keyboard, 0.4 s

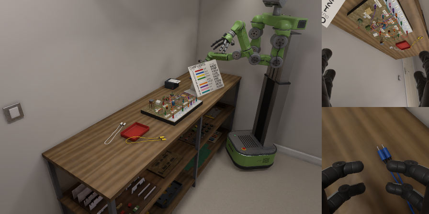R 407 859 2459, -62 74 -25, -37 0 93, 30, tips 18 -23 131, 18 23 131, -18 23 131, -18 -23 131. L 474 448 1898, -68 71 -19, 27 0 -96, 126, tips 18 74 147, 18 -74 147, -18 -74 146, -18 74 147. Base. Camera 921, 0 47 89, 100 0 0

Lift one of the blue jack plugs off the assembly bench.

R> a14 f5 s10 i1 q3 z11 thumb 0 -8 1 index 0 8 0 middle 0 8 0 ring 0 -8 0
